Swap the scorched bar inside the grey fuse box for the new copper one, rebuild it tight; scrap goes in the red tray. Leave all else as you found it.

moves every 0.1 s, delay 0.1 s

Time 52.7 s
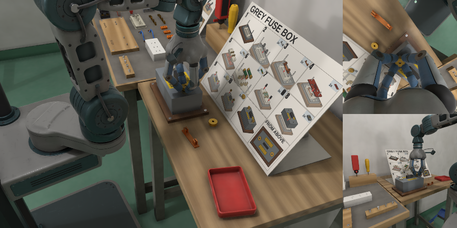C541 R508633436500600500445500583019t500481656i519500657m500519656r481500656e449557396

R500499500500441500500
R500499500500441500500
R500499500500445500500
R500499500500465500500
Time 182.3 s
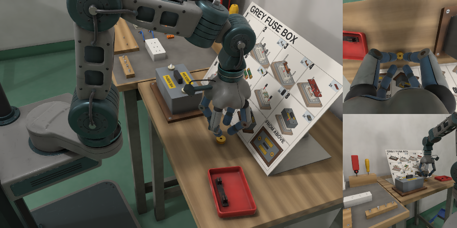C541 R531645404500600500553500585022t500480655i520500654m500521654r480500654e463557397

R500507500t500493503i509500504m500508504r491500504
Ri508500504
hold
Rr495500502
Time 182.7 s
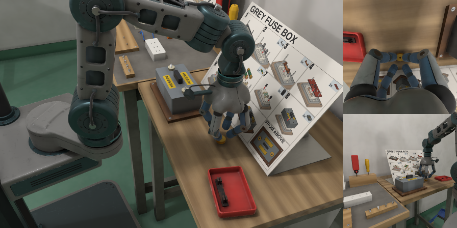C541 R531647404500600500554500584031t500475657i524500657m500524657r475500657e464557398

hold
R500501500
R500508501
R500515501
R501516501
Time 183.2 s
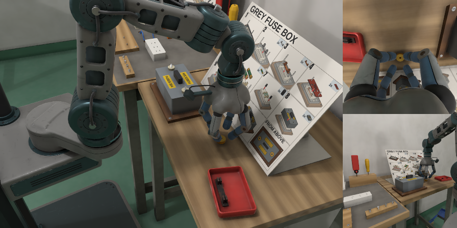C541 R531649404500600500554500584033t500474657i526500657m500526657r474500657e465558398

R500512500
R499507500
hold
hold
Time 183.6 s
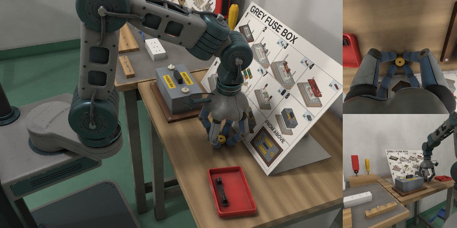C541 R531654404500600500554500584033t500474657i526500657m500526657r474500657e466558398

hold
R500501500t500505500i495500500m500496500r505500500
R500502501
Rm500496500r505500500
Rt500505500i495500500m500496500r505500500
